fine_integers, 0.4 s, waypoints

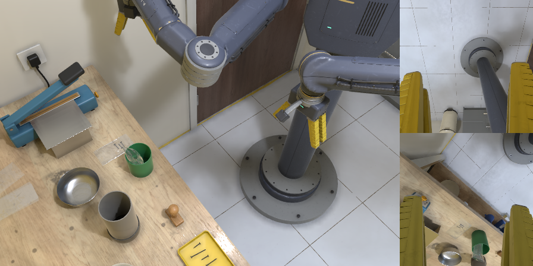R 267 -635 263, 0 0 -100, 0 100 0, 110. L 439 -85 214, 0 0 -100, -51 -86 0, 110. Camera 1137 -160 1140, -54 -17 -83, -30 95 0
26735,-63453,26344,9,31415,1,11020,43859,-8462,21403,30297,-8282,-2,11020

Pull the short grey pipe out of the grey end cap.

26944,-64121,26645,-132,31417,-433,11020,43859,-8462,21403,30297,-8282,-2,11020
